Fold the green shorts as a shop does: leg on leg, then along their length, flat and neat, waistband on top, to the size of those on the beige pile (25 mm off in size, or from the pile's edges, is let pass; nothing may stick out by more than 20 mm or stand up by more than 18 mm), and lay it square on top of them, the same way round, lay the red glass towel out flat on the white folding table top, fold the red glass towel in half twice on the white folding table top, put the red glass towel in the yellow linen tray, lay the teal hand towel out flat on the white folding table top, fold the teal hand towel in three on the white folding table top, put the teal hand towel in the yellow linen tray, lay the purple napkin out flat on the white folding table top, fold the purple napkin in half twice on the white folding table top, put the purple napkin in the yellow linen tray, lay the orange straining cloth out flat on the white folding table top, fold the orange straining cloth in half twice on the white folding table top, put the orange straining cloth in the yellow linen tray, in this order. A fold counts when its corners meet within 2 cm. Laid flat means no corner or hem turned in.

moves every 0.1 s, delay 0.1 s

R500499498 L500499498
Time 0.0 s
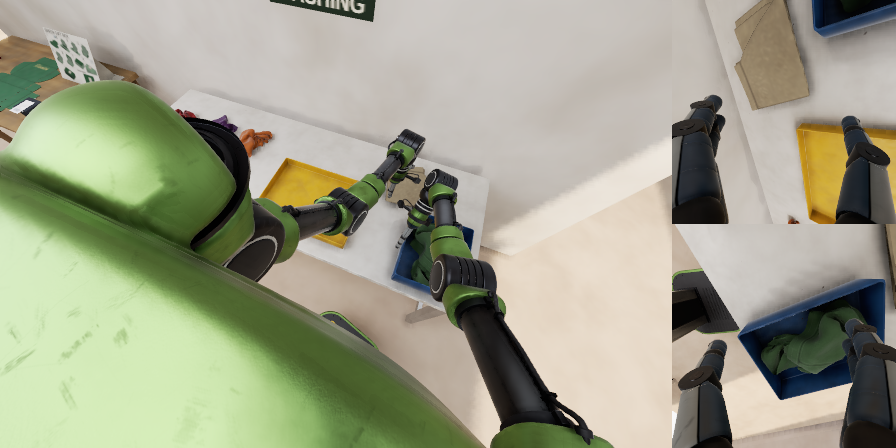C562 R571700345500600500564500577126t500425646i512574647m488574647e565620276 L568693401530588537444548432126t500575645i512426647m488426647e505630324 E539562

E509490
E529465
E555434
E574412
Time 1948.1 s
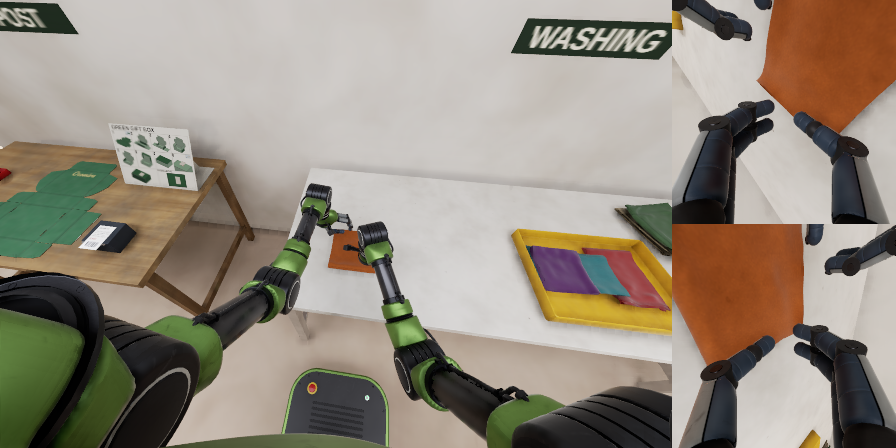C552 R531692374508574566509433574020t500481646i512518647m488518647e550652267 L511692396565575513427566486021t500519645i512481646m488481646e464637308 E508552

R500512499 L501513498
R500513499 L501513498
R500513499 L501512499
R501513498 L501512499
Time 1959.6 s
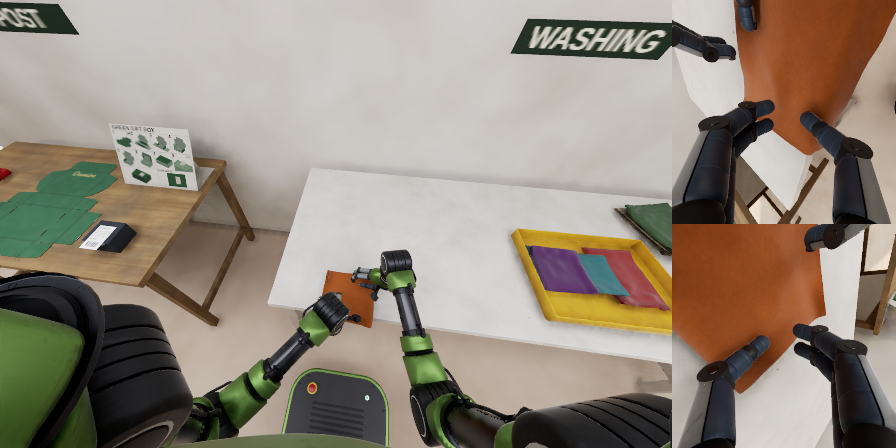C552 R523702344439574527433433531026t500475647i512518647m488518647e556656248 L501703323507575566492566426029t500527647i512481646m488481646e435655241 E508552

R508488485502514503500t500504499 L495491495504507499500t500494498
R510492480503514503500 L494494494505507499500
R510494477503513503500 L494495493505506499500
R510495476503512503500i500501500m500501500 L494496492504506499500m500499500
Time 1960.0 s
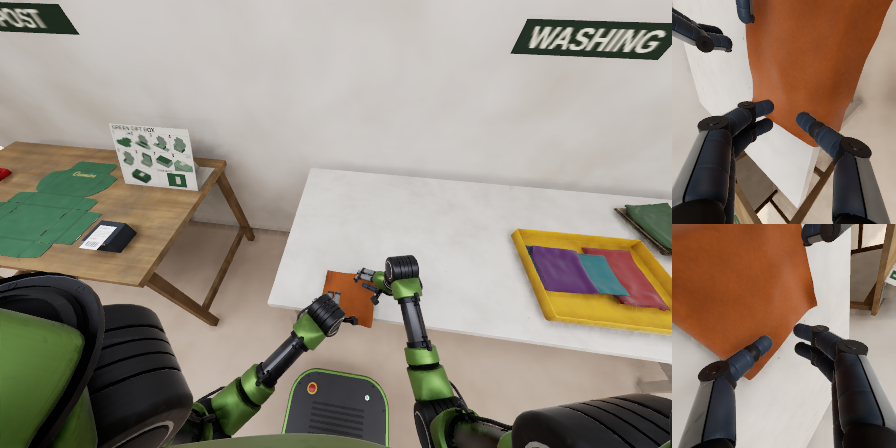C552 R526697340442572539440430539023t500479646i512519647m488519647e558657240 L500700322512572568488569429024t500522645i512481646m488481647e432654238 E508552

R509495476502511503500 L495497492504506499500
R508496475502511503500 L494498492503506500500
R507496475502511503500 L494498491504506500500
R506497474502511503500t500499500i500502500m500502500 L494498491504506499500t500501500i500498500m500499500
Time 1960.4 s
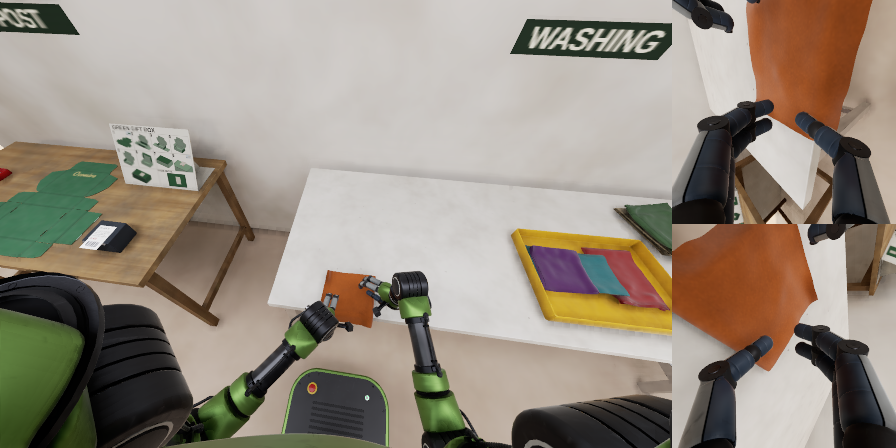C552 R529696332446568549448427545024t500479646i512520647m488520647e559656228 L498698320518569571483573433024t500521645i512480646m488480647e427652234 E508552

R504498474503512504500 L493499491504506498500
R502499474503513505500t500497500i500503500m500503500 L493500491504506498500t500503500i500497500m500497500
R500501474502514506500 L493501490503505496500
R498502474502514508500t500497500i500503500m500503500 L494501489503504494500t500503500i500497500m500497500
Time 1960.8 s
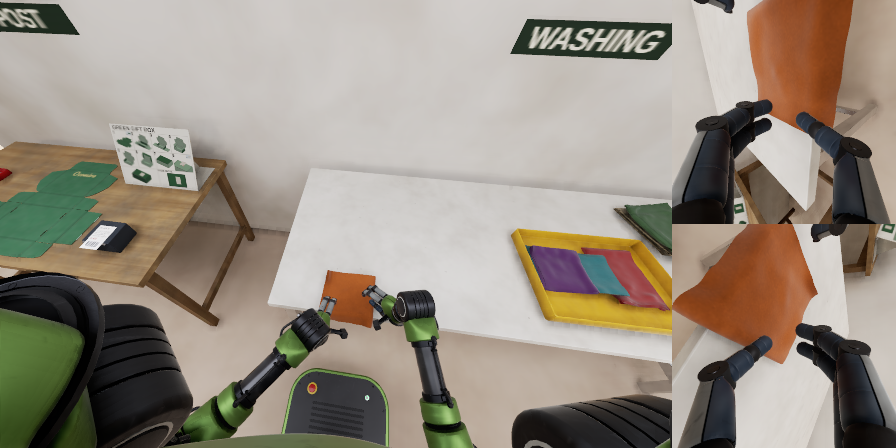C552 R531695323451564558459424549027t500478646i512521647m488521647e560654214 L496698317524565572480576438026t500522645i512479646m488479647e422650229 E508552

R497503474502514509500 L493501489503504493500
R497504474502514509500t500497499i500503499m500503499 L493502489503504493500t500503500i500496500m500497500
R497505474502513509500i500503499 L493502489503504492500m500497500
R497507475502513509500t500497500m500503500 L494503489502504492500t500504500i500496500m500496500
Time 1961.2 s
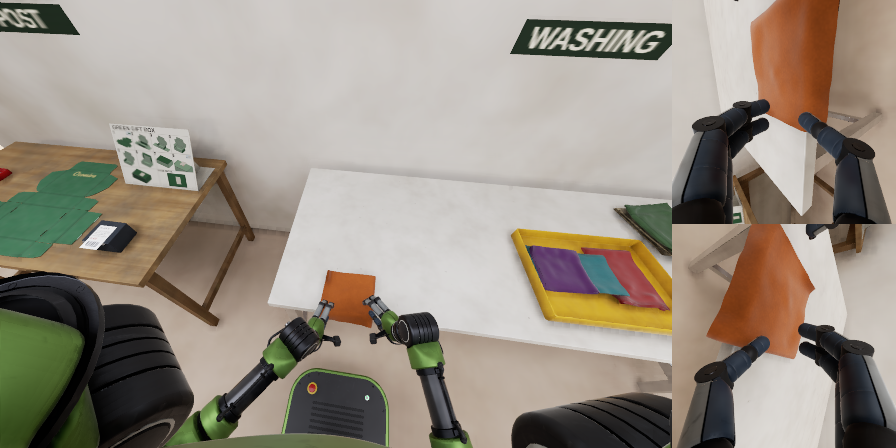C552 R530696315456558568475419553032t500475646i512524647m488524647e563649201 L494698313532560573482579442032t500525645i512476647m488476647e417646223 E508552

R497508476502514509500t500497500i500503500m500503500 L494504490502504492500
R497509478502514509500t500496500i500504500m500504500 L494505491502504492500t500504500i500497500m500496500
R497509481502514510500 L495506492503503492500
R498511485502513509500t500496500i500504500m500504500 L496507493503503492500t500504500i500496500m500496500
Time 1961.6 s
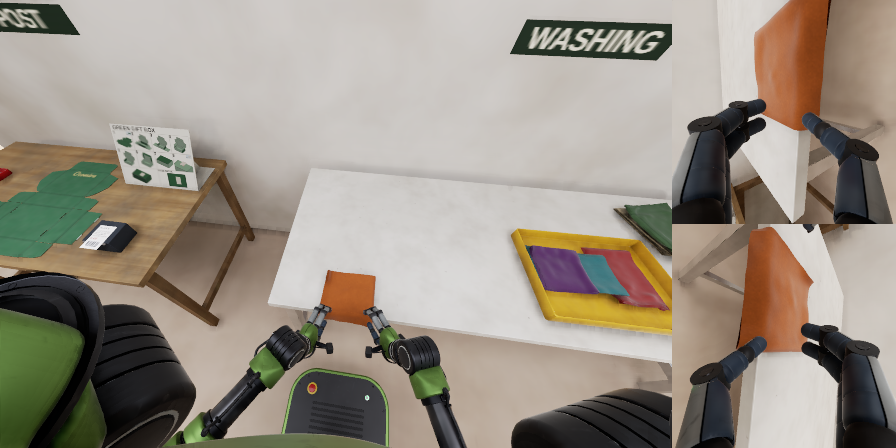C552 R529698307462552576493416554039t500471645i512527646m488527646e569644191 L492700310542555572488582445040t500529645i512472647m488472647e415642215 E508552

R498515488503511505500t500494500i500506500m500506500 L496511494504502494500t500505500i500494500m500495500
R497519491504508502500t500496500i500504500m500504500 L497516495505502496500t500504500i500496500m500496500
R496522494505506499500t500494500i500507500m500507500 L498520496505501498500t500506500i500494500m500494500
R495523497505504498500i500504500m500504500 L499522497504500499500t500504500i500496500m500496500
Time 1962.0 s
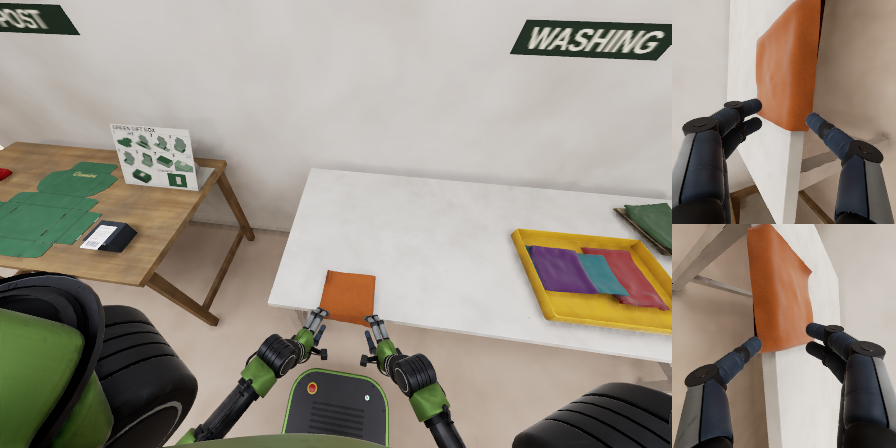C552 R529703303469547583507414551050t500466645i512533646m488533646e578640188 L491703308548548574493586449050t500534645i512467647m488467647e415639209 E508552

R495520499504503498500t500495500i500505500m500506500 L499520498503500500500t500505500i500495500m500495500
R496515500 L499515499502500500500i500496500
R498509500501501499500 L500509500502500500500m500497500
R499504499m500501500 L500504500
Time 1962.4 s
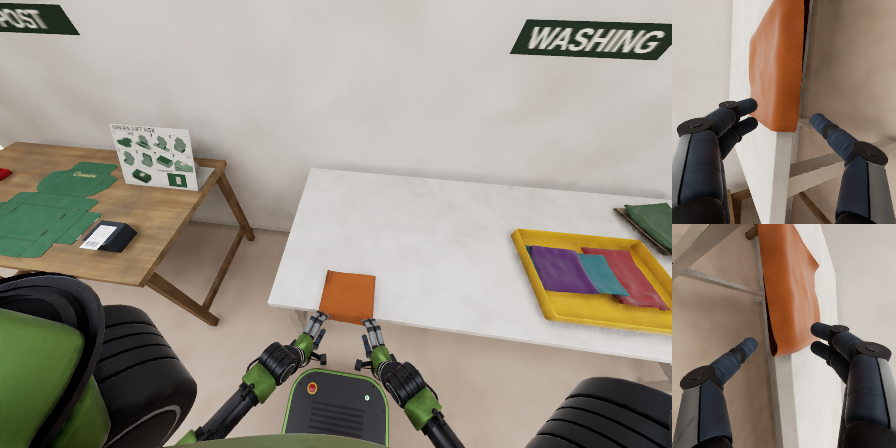C552 R527710302474543586507412546060t500461645i512538646m488538646e585641193 L490710307548545575493588453059t500539645i512462647m488463647e414639210 E508552

Ri500501500
hold
hold
hold
hold
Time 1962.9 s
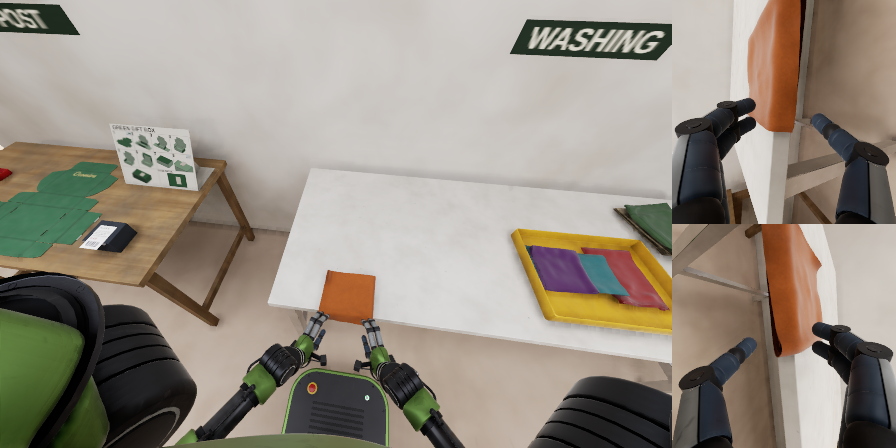C552 R527711302474543587507412546061t500460645i512539646m488539646e587641194 L490711307548544576493588454062t500540645i512461647m488461647e413639211 E508552

R500501501
L500500501
hold
hold
hold
